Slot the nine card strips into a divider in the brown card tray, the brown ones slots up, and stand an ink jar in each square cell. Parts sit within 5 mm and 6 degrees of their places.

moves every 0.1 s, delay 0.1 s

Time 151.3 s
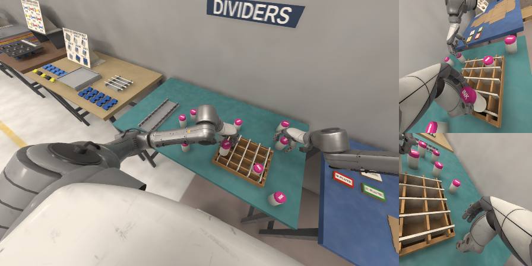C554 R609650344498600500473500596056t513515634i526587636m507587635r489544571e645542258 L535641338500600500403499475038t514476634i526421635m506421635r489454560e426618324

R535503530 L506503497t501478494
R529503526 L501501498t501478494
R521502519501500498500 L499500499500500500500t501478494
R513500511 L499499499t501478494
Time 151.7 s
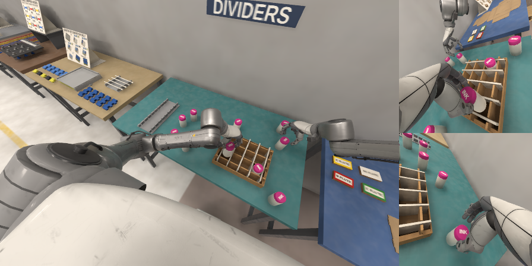C554 R623651356499600499473500596056t513515634i526587636m507587635r489544571e641545265 L538643337500600500404500473038t514475634i526421635m506421635r488453560e431621322

R506499504 Lt501478494
Lt501478494
Lt501478494
Lt500478494
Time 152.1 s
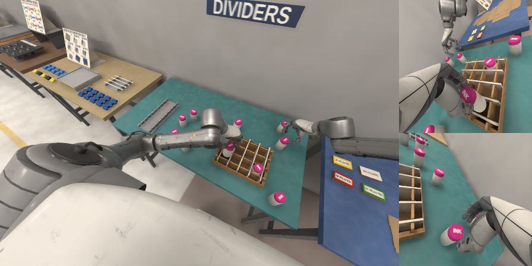C554 R626652358500600500473500596056t513515634i526587636m507587635r489544571e640546267 L538643337500600500404500473038t514475634i526421635m506421635r488453560e431621322

Lt500478494
Lt500478494
R498499499 L498499499t500478494
Lt500478494
Lt500478494m501510497
Lt500478494
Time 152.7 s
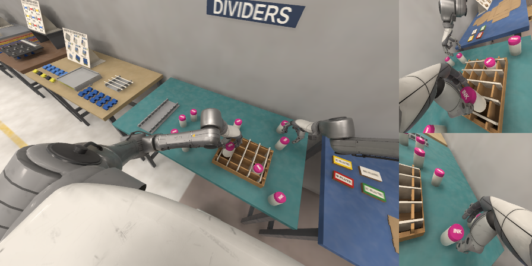C554 R626652358500600500473500596056t513515634i526587636m507587635r489544571e640546267 L538643337500600500404500473038t514475634i526421635m506421635r488453560e431621322

Lt500478494
Lt500478494
R498505499 L497501499500500498500t500478494
R497512499 L495503499501500497500t500478494
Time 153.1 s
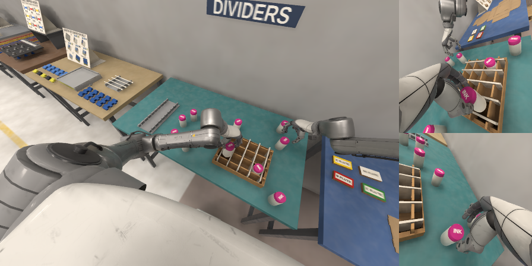C554 R626652358500600500473500596056t513515634i526587636m507587635r489544571e640546267 L538643337500600500404500473038t514475634i526421635m507421635r488453560e431621322

R497516499 L495504499501500497500t500478494
R498516499500501500500 L496503499t500478494
R499513499 L498506499t500478494
R499508499 L499510499t500478494
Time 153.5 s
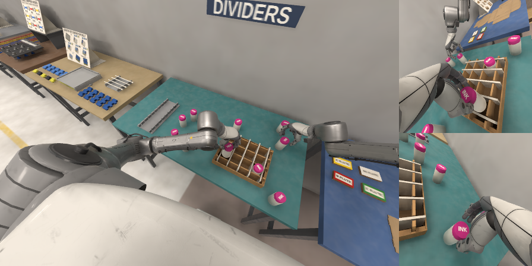C554 R625658358500600500473500596056t513515634i526587636m507587635r489544571e640551268 L537644337503600501404504473038t514475634i526421635m507421635r488453560e428622319

L500517499t500478494
R499500499 L499522499t500478494
L498525499t500478494
L498524499t500478494
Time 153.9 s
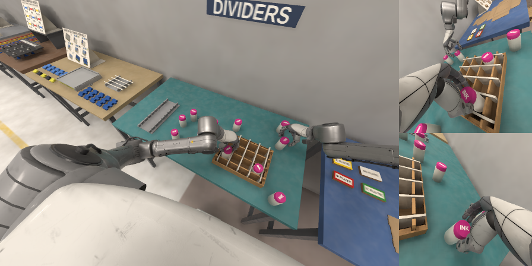C554 R625660358500600500474500597056t513515634i526587636m507587635r489544571e639554267 L537653337503600501404503473038t514476634i526421635m507421635r488453560e427624316

L499519500t500478494
L500512499t500478494
L500505499t500478494
L499501499t500478494i499511498
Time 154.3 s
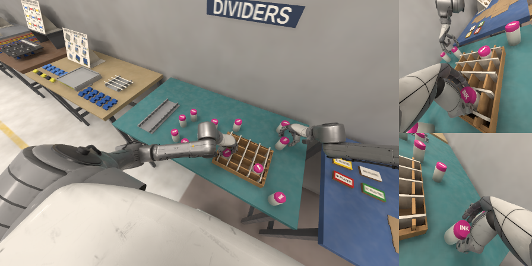C554 R625660358500600500474500597056t513515634i526587636m507587635r489544571e639554267 L537660337503600501404503473038t514476634i526421635m507421635r488453560e426626313

Lt500478494
Lt499478494
Rt500501500i500499500m500499500 Lt499482496i499509499m499509498
Rt501505500i500495500m500495500 L499501499t500493499i499503499m500503499
R499500499t501508500i500492500m500492500 Lt500501500i499500500m501500500
Rt502510500i500490500m500490500 Li500499500m500499500
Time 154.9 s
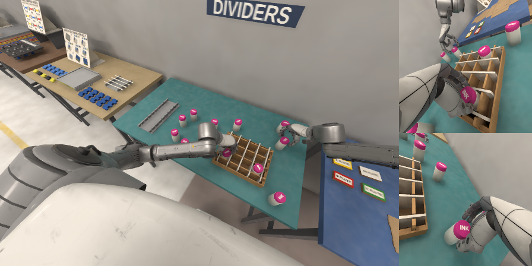C554 R625660358500600500474500597053t513516634i526585636m507585635r489544571e639554268 L537660337504600501404504473038t514476634i527421636m507421635r488453560e426627313

R499500499t502511500i500489500m500489500 L499500499t500501500i500499500
R499500499t500499500i500499500m500499500 L499499499i500499500m500499500
R499499499t500507499i499497499m500498499r500500499 L499497499t500502500i500497500m500497500
R499491498t501516496i499493498m500495497r500500497 L499488500t499507500i500494500m500493500r500501503
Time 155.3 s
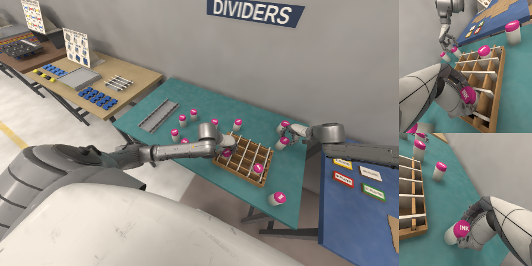C554 R625661359500600500474500597040t514521635i526578636m507577636r489544571e639554268 L537660337503600501404504473042t514478634i526419635m507419635r488453560e426627313

R499480499t502523494i499489497m500491496 L499478500t499508500i500494500m500493500r500501505
R497469498t502521495m500491497r500500497 L497471501i499496500m500496500r500501506
R494464496t502522495i498487497m500489497r500500497 L494470504500499500500t500502500i499499500m500500499r501501506
R484461491t502522494r500500497 L484477514500498500500m500501500r501501505
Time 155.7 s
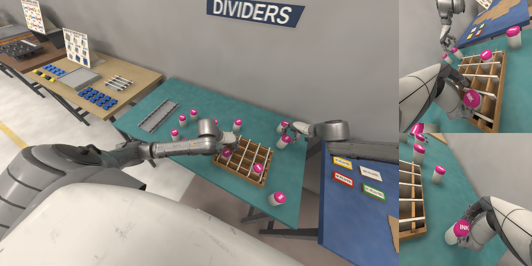C554 R625656358500600500474500597038t514523634i526578635m507578635r489544568e640548267 L537655337504600501404504473055t513484634i526414635m507412635r489454564e426625315

R473462485t502522495r500500497 L474488524499497501500r501502504
R467468482t502522495r500501497 L465498533499496501500
R467474481t502522495r500501497 L462504537500495501500
R464482479t502522495r500501497e498480498 L460507539500495501500
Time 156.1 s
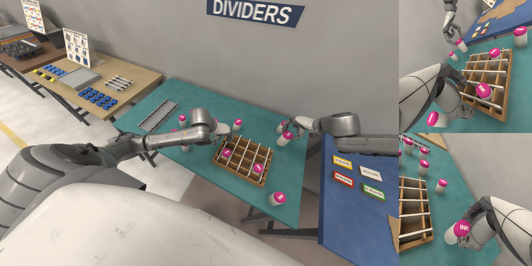C554 R616640353500600501474499597038t514523634i526578635m507577635r489544564e641533264 L527647346503600501405503469056t513485634i525413635m507413635r490456571e419619320

R459487477t502522495e496485502 L461507539500496501500
R454490474500499501500t502522495r500501498e496489503 L463507537500496501500
R451490472t502522494e496490503 L466506534500496501500
R450489471t502522494r499502499e496491504 L472504527500496501500
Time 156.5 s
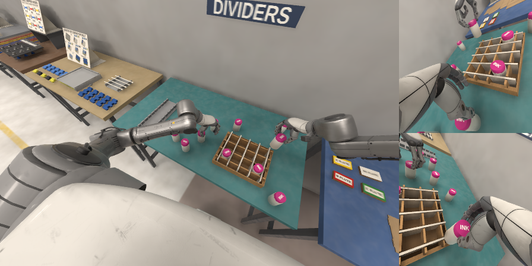C554 R600634344500600501474499597038t514523634i526578635m507577635r489545561e641526262 L512650362501600500407501463056t513485634i525413635m507413635r490457571e407612320

R451490471499499500500t502522494 L480502518
R457491474t502522495 L490500509
R462495477t502522495
R463501478t502522495e498515510
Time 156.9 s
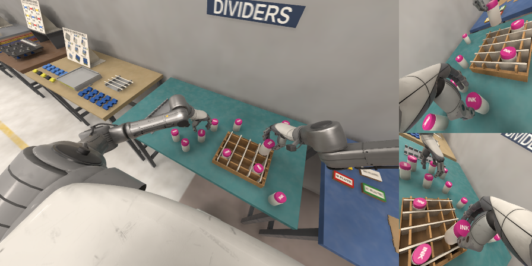C554 R581630332500600501473499596038t514523634i526578635m507577635r488547560e640523264 L503652371501600500408501460056t513485634i525413635m507413635r490457571e402608320

R462507477t502522495e496523514 L500499499
R468515480t502522495e495526516
R479521487t502522495e495527514
R490524493t502522494e497526509
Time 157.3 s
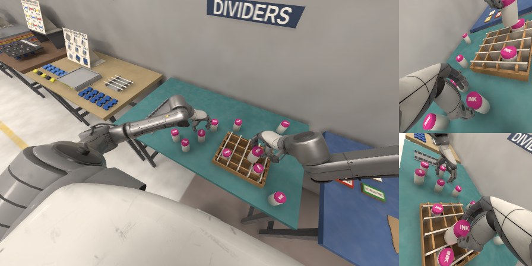C554 R567632325500600500473500596038t514523634i526577635m507577635r488547560e638531269 L503652371501600500408501460056t513485634i525413635m507413635r490457571e402608320

R497522497t502522494e499522505
R500514499t502522495e500515502
Rt502522495e500505501
R500500498t502522495
